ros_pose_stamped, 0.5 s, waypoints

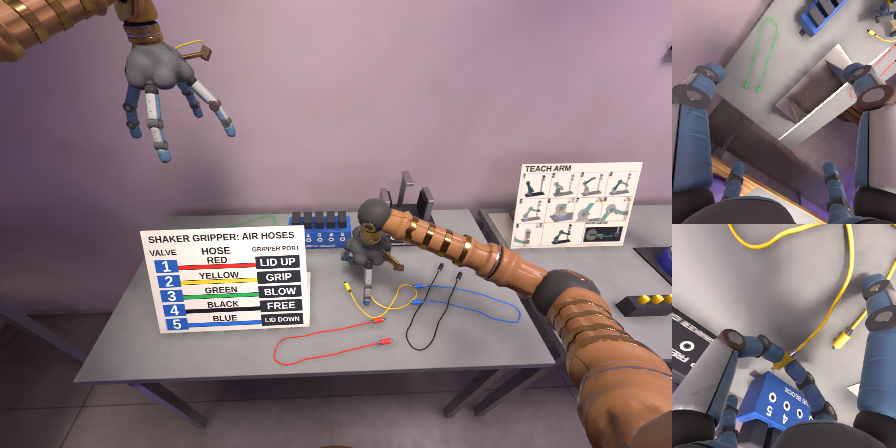R 688 -116 52, 25 -1 -97, 4 100 0, 9, tips 0 -14 163, 127 0 171, 0 15 164, -128 0 171. L 765 336 477, 0 0 -100, 0 -100 0, 195, tips 0 110 179, 110 0 179, 0 -110 179, -110 0 179. Base. Camera 120 -2 782, 72 -3 -70, -4 -100 0
right_pose: {position: {x: 0.6881, y: -0.1161, z: 0.0520}, orientation: {x: 0.020, y: 0.992, z: -0.002, w: 0.124}}
right_gripper: {position: 0.0088}
right_thumb: {thumb_x: 0.0000, thumb_y: -0.0137, thumb_z: 0.1634}
right_index: {index_x: 0.1273, index_y: 0.0000, index_z: 0.1708}
right_middle: {middle_x: 0.0004, middle_y: 0.0147, middle_z: 0.1635}
right_ring: {ring_x: -0.1275, ring_y: 0.0001, ring_z: 0.1708}
left_pose: {position: {x: 0.7651, y: 0.3360, z: 0.4766}, orientation: {x: 1.000, y: 0.000, z: -0.001, w: 0.000}}
left_gripper: {position: 0.1954}
left_thumb: {thumb_x: 0.0000, thumb_y: 0.1098, thumb_z: 0.1788}
left_index: {index_x: 0.1098, index_y: 0.0000, index_z: 0.1788}
left_middle: {middle_x: 0.0000, middle_y: -0.1099, middle_z: 0.1788}
left_ring: {ring_x: -0.1098, ring_y: 0.0000, ring_z: 0.1788}
base: {forward: 0.0000, left: 0.0000, turn_left: 0.000}

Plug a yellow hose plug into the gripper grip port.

right_pose: {position: {x: 0.6939, y: -0.1161, z: 0.0531}, orientation: {x: 0.020, y: 0.989, z: -0.003, w: 0.146}}
right_gripper: {position: 0.0000}
right_thumb: {thumb_x: 0.0000, thumb_y: -0.0104, thumb_z: 0.1611}
right_index: {index_x: 0.1276, index_y: 0.0000, index_z: 0.1707}
right_middle: {middle_x: 0.0003, middle_y: 0.0096, middle_z: 0.1602}
right_ring: {ring_x: -0.1276, ring_y: 0.0001, ring_z: 0.1706}
left_pose: {position: {x: 0.7652, y: 0.3362, z: 0.4764}, orientation: {x: 1.000, y: 0.000, z: -0.001, w: 0.000}}
base: {forward: 0.0001, left: 0.0001, turn_left: 0.000}
